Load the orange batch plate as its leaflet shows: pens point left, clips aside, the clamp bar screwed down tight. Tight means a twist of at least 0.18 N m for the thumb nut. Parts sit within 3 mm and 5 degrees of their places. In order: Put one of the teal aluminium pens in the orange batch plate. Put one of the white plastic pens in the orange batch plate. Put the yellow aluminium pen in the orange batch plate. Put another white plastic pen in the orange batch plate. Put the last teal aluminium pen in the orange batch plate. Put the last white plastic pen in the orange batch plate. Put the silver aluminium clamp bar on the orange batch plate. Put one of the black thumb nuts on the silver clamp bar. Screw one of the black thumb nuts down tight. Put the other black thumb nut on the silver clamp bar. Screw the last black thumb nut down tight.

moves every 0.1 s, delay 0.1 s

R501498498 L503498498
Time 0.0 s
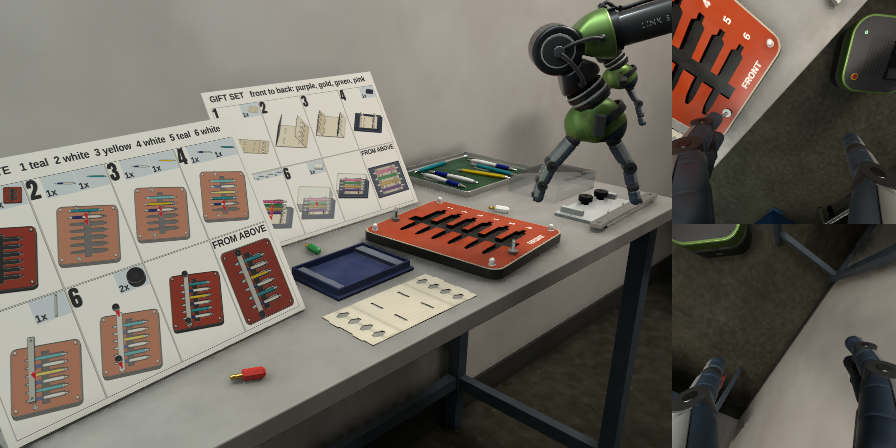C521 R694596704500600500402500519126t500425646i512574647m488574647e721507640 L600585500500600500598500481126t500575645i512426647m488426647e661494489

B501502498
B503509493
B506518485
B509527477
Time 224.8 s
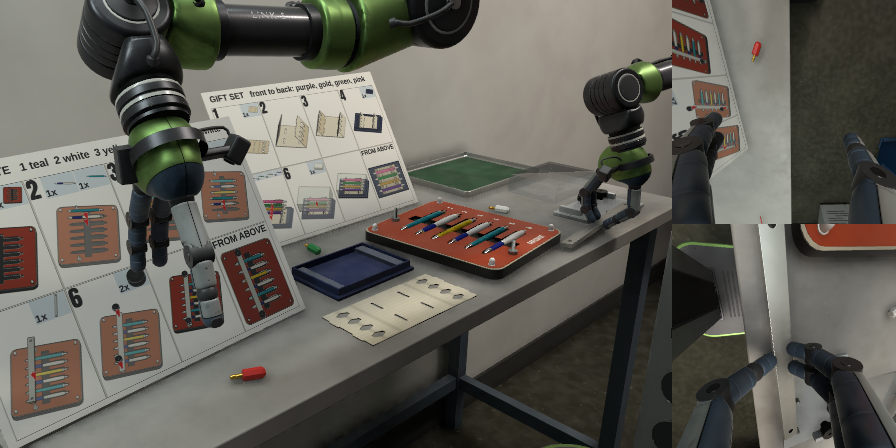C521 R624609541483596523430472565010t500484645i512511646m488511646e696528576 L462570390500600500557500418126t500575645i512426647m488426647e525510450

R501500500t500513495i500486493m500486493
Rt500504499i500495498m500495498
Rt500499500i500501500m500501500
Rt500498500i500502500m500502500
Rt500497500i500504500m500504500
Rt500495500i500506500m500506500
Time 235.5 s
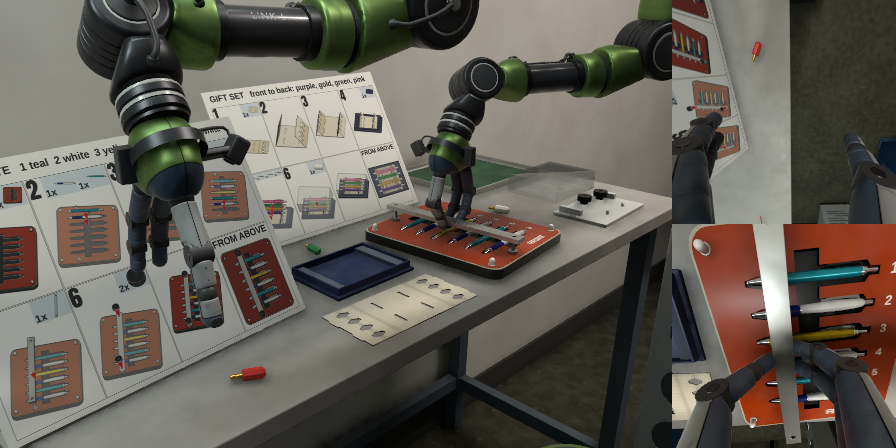C521 R550603523504600502569496572017t500483645i512516647m488517646e644534555 L462570390500600500557500418126t500575645i512426647m488426647e525510450

R501501500
hold
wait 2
R501501500
R502504501
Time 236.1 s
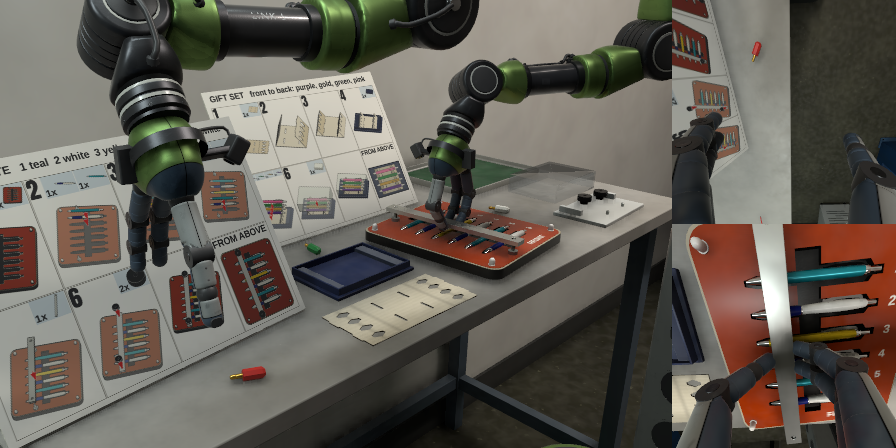C521 R550603523503600502569496572017t500483645i512516647m488517646e643534555 L462570390500600500557500418126t500575645i512426647m488426647e525510450

R502505500
R502506500
hold
R501502500
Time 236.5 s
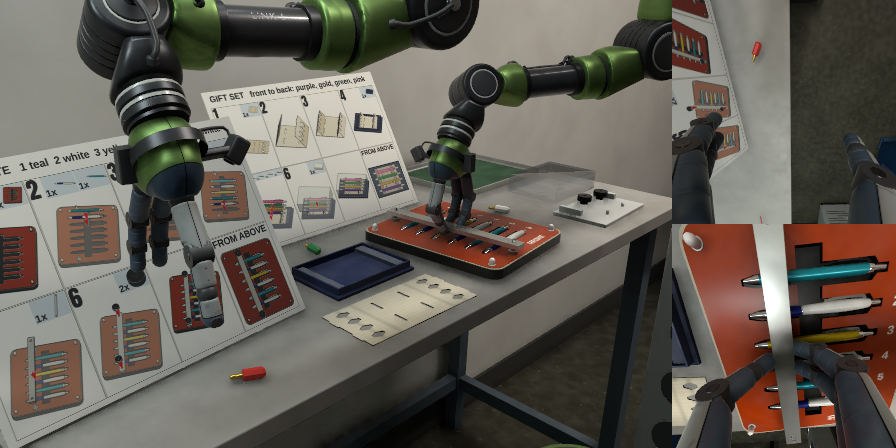C521 R550605523504600502569496572017t500483645i512516647m488517646e643534555 L462570390500600500557500418126t500575645i512426647m488426647e525510450

hold
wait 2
Rt500508498i500493498m500493498
Rt500499500i500499500m500499500
Rt500499500i500502500m500502500
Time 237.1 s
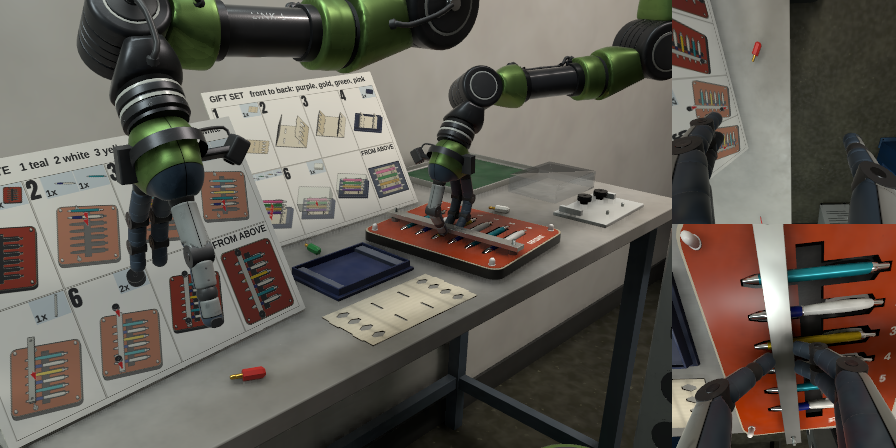C521 R550606523503600502569496572017t500483645i512516647m488517646e643534555 L462570390500600500557500418126t500575645i512426647m488426647e525510450

Rt500498500i500503500m500503500
Rt500497500i500504500m500504500
Rt500493500i500508500m500507500
Rt500493500
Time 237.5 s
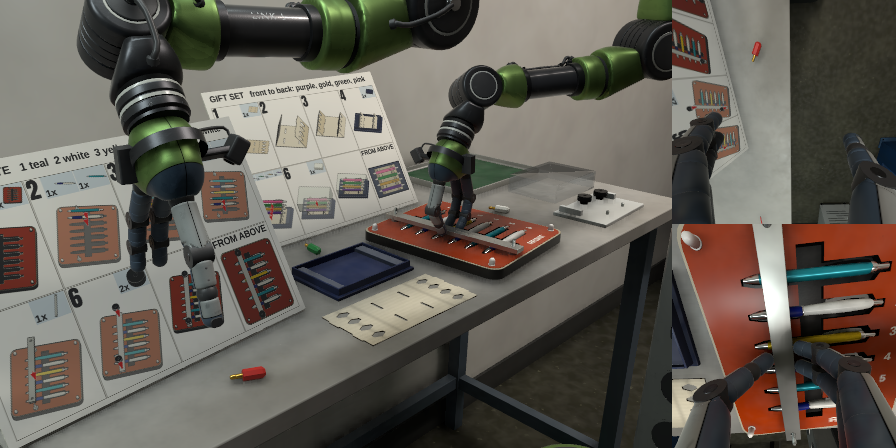C521 R550606523503600502569496572023t500480645i512519647m488520647e643534555 L462570390500600500557500418126t500575645i512426647m488426647e525510450

hold
Rt500498500
Rm500501500
hold
hold
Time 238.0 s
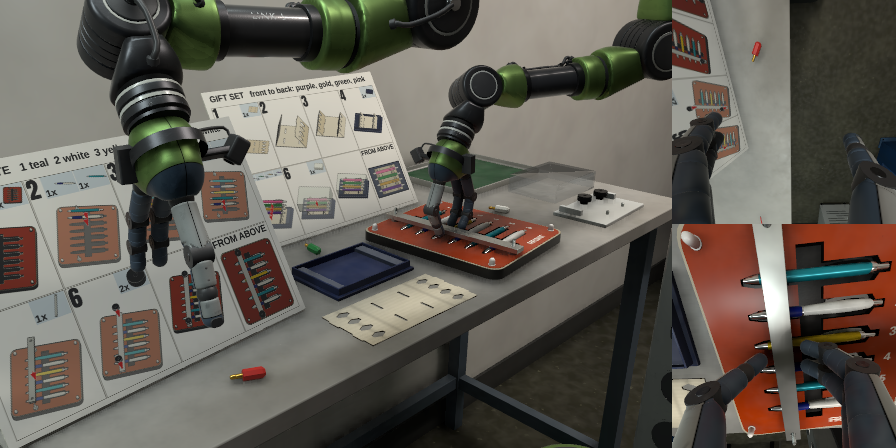C521 R550606523503600502569496572036t500473645i512526647m488526647e643534555 L462570390500600500557500418126t500575645i512426647m488426647e525510450

hold
R501498500
R501495500
R501490500
R502489500
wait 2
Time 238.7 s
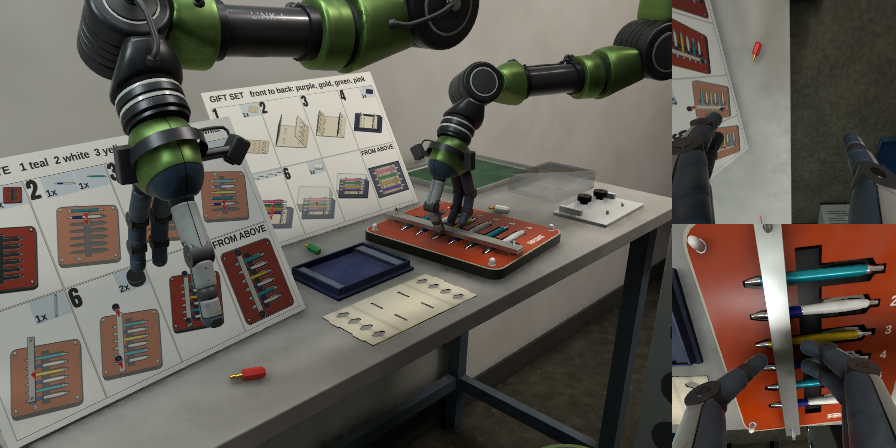C521 R550604523503600502569496572036t500473645i512526647m488526647e643534555 L462570390500600500557500418126t500575645i512426647m488426647e525510450

hold
hold
R502490499500499500500t500498500i500502500m500502500
R505482501500498500500
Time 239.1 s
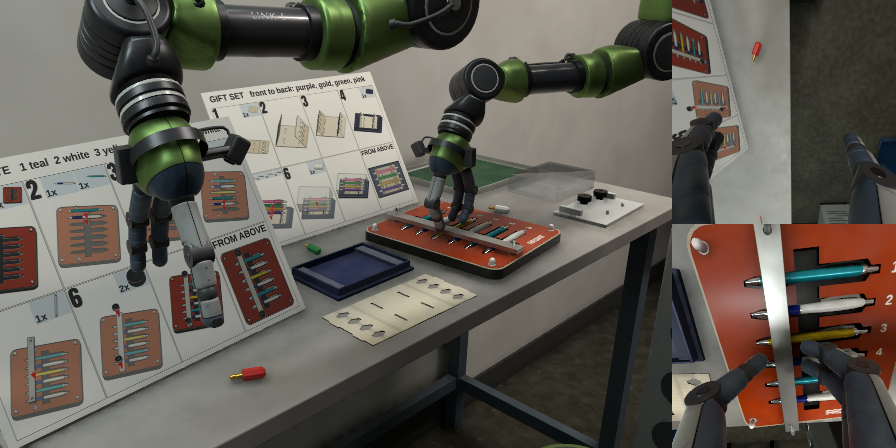C521 R550603523504600502569496572036t500473645i512526647m488526647e644534555 L462570390500600500557500418126t500575645i512426647m488426647e525510450

R517479509501493500500
R531483520501488500500
R544489530501486500500
R550493536501486500500
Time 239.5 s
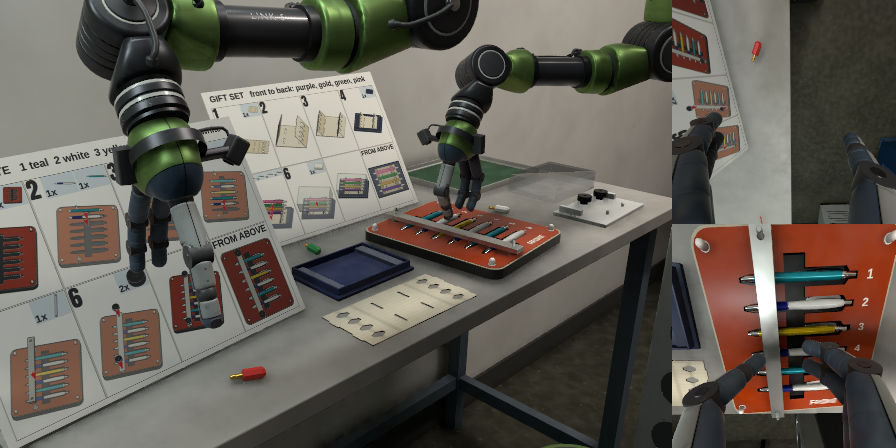C521 R555597526503600503563496577040t500471646i512528647m488528647e648535556 L462570389500600500557500418126t500575645i512426647m488426647e525510450

R553495538501487500500
R553497538501487500500
R553498539501487500500
R554500539501486499500
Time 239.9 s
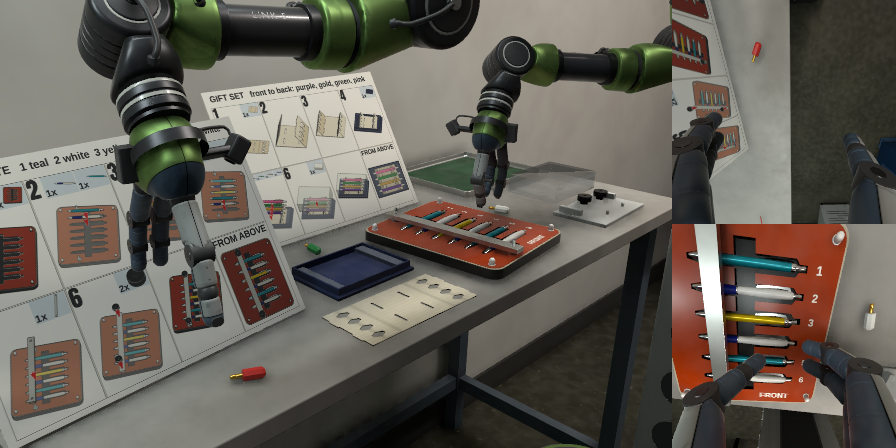C521 R571596538502600504551496586040t500471646i512528647m488528647e663536559 L462570390500600500557500418126t500575645i512426647m488426647e525510450

R556500537501486499500
R557501535501486499500
R558503533501486500500
R559506533501486500500
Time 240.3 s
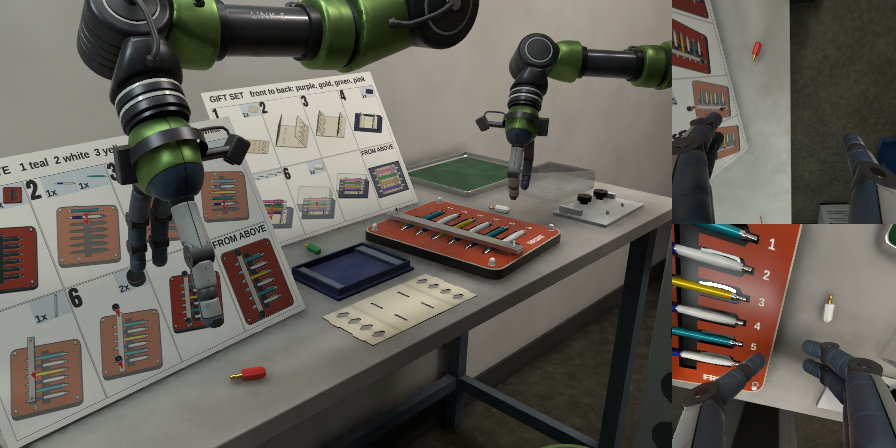C521 R588596549502600505538495592040t500471646i512528647m488528647e678535559 L462570390500600500557500418126t500575645i512426647m488426647e525510450

R559507534501485499500
R559506535501485499500
R559505536502485499500
R558504537502486499500
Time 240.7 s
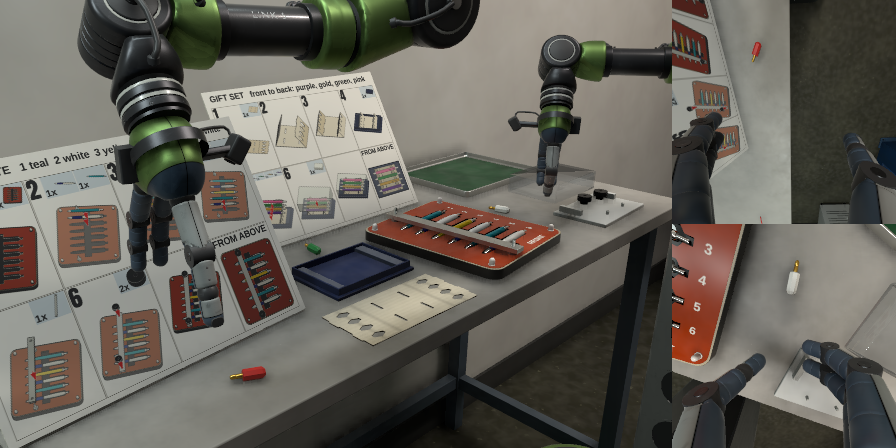C521 R606598560501600506523494597040t500471646i512528647m488528647e691532552 L462570390500600500557500418126t500575645i512426647m488426647e525510450

R556508537502487499500
R553511535501489499500
R546514530501491499500
R536514524500493499500
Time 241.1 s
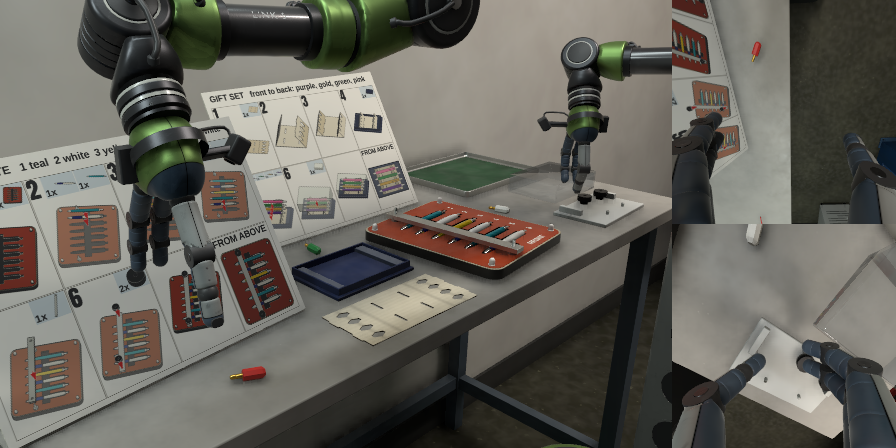C521 R623600571500600507509493599040t500471646i512528647m488528647e695528539 L462570389500600500557500418126t500575645i512426647m488426647e525510450

R524510516
R513506509
hold
hold
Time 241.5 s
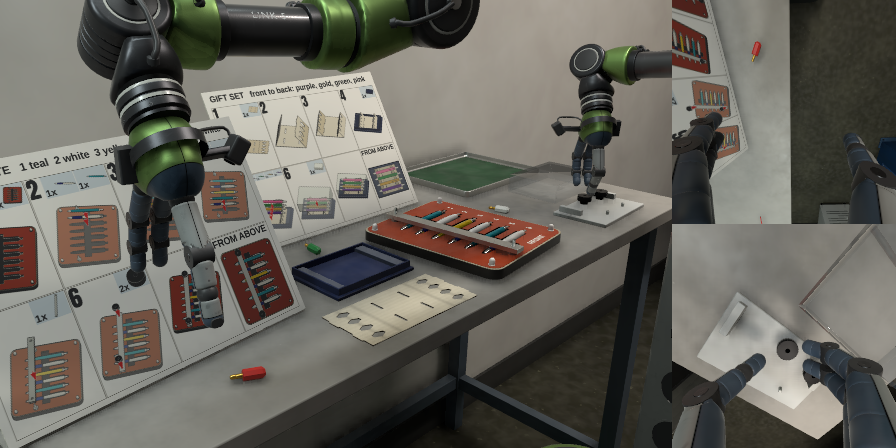C521 R630603575500600506504494600040t500471646i512528647m488528647e691527531 L462570389500600500557500418126t500575645i512426647m488426647e525510450

hold
hold
R500504502t500501500i500498500m500499500
R500508503t500504499i500496499m500496499
R500513504t500501500i500499500m500499500
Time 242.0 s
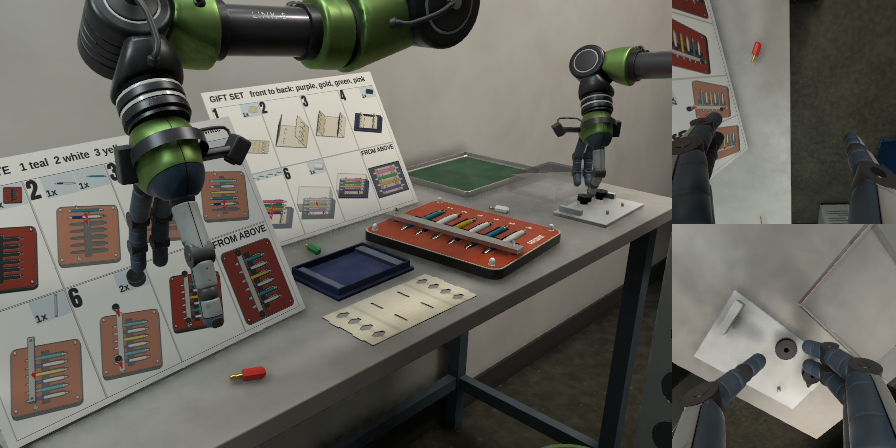C521 R630604576500600507504493600039t500472645i512527647m488527647e691527531 L462570389500600500557500418126t500575645i512426647m488426647e525510450

R500515503t500501500i500499500m500499500
R500515502501500500500
R500512501
R501508500
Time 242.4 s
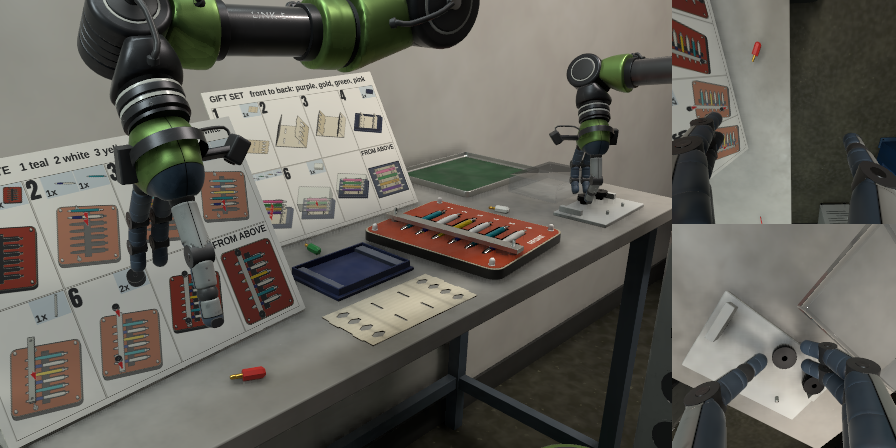C521 R630608577501600507504493600036t500473645i512526647m488526647e690528532 L462570390500600500557500418126t500575645i512426647m488426647e525510450

hold
hold
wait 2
Rt500505500i500494500m500495500
hold
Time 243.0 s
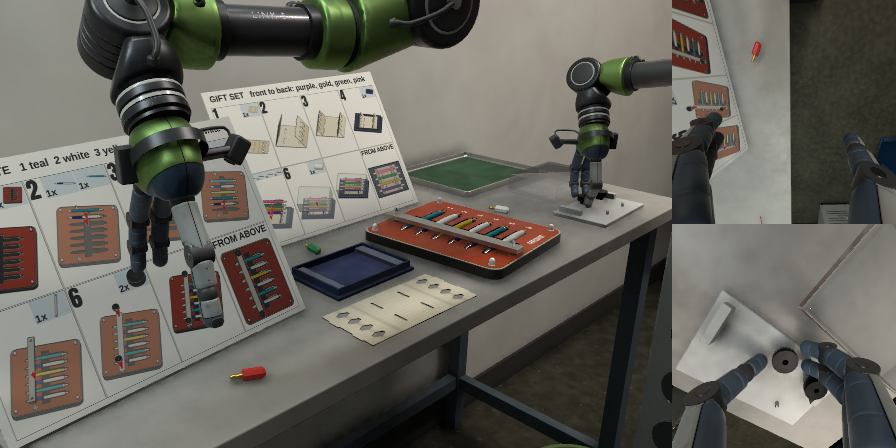C521 R630610577501600508504492600036t500473645i512526647m488526647e690528532 L462570389500600500557500418126t500575645i512426647m488426647e525510450

Ri500494500m500495500
Rt500505500i500494500m500495500
Rt500505500i500494500m500495500
Ri500494500m500495500
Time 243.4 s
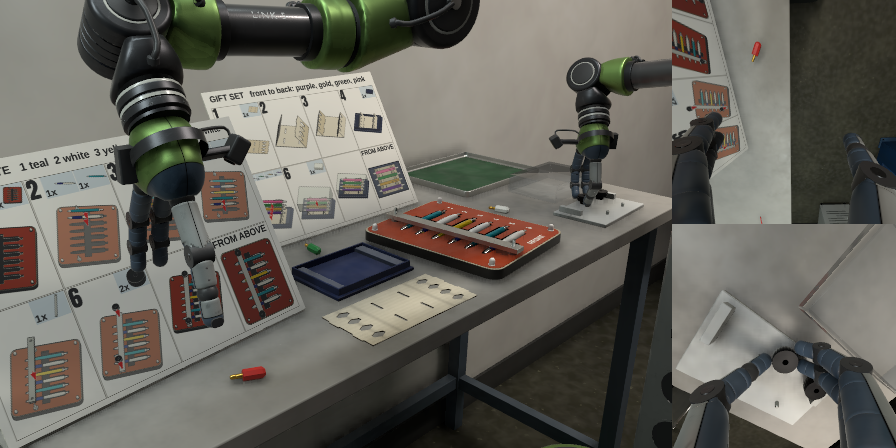C521 R630610577501600508504492600024t500478645i512519647m488520647e690528532 L462570390500600500557500418126t500575645i512426647m488426647e525510450

Rt500499500i500497500m500498500
Rt500504498i500496498m500496498
Rt500510496i500493497m500493497
Rt500514495i500491496m500491497
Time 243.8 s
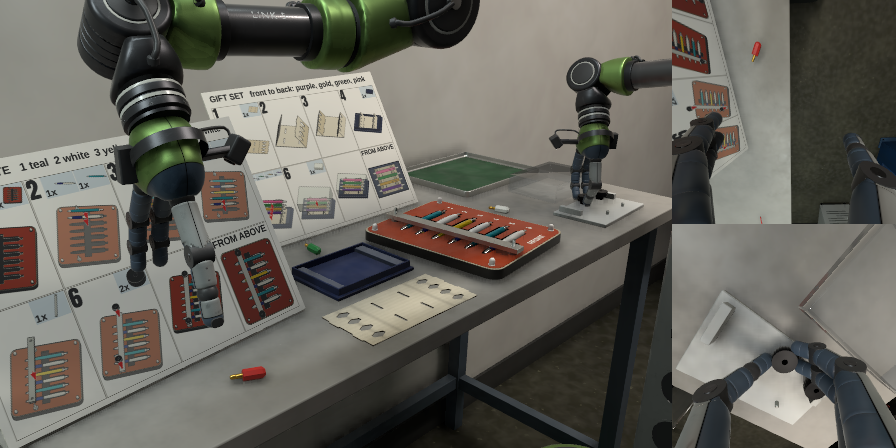C521 R630610577501600508504492600020t500480645i512516647m488518647e690528532 L462570390500600500557500418126t500575645i512426647m488426647e525510450

hold
hold
R501497501i500491497m500491497
R501493501
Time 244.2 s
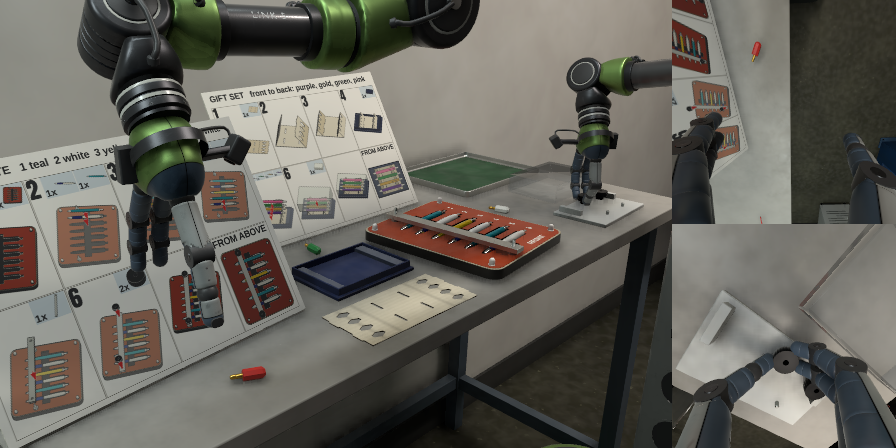C521 R630610577501600508504492600017t500482645i512516647m488517646e690528532 L462570390500600500557500418126t500575645i512426647m488426647e525510450

R501488501
R500485500
R501488500
hold
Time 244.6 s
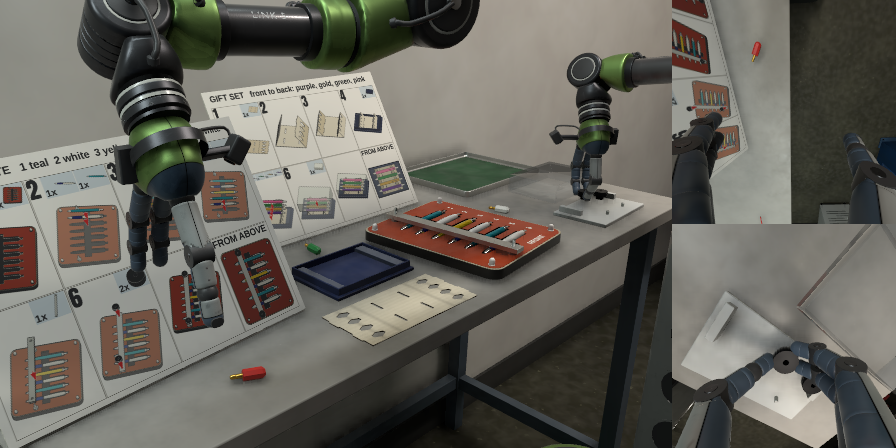C521 R630607577501600508504492600017t500482645i512516647m488517646e690528532 L462570390500600500557500418126t500575645i512426647m488426647e525510450

R501497500
hold
hold
R494491496500499500500
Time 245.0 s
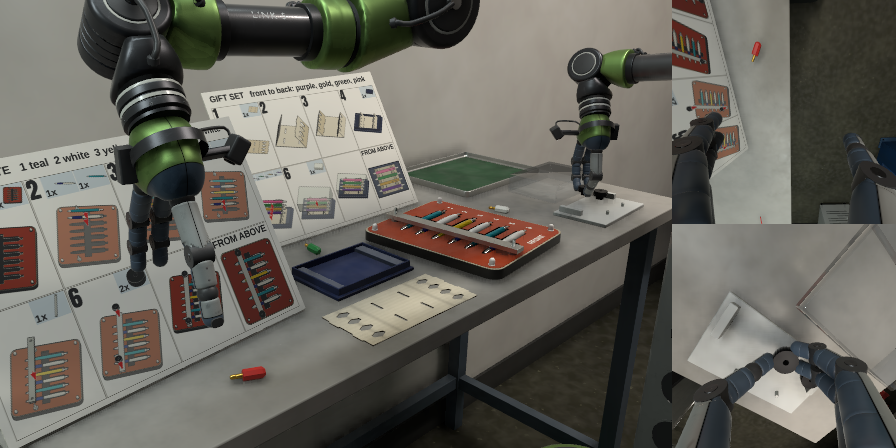C521 R630605577501600508504492600017t500482645i512516647m488517646e690528532 L462570389500600500557500418126t500575645i512426647m488426647e525510450

R487483491
R472477484501496501500
R460476478502493501500
R447480475502489501500
